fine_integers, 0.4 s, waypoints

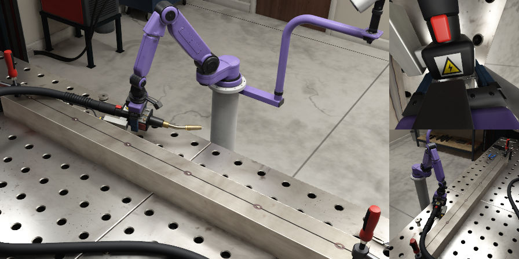R 367 -178 52, -14 -17 -98, -92 -33 19, 82. Camera 1599 945 1186, -67 -46 -58, -58 82 2
36693,-17827,5157,23987,-16669,-346,8202

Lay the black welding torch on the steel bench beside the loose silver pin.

36667,-17931,4354,23883,-16801,-15,7212
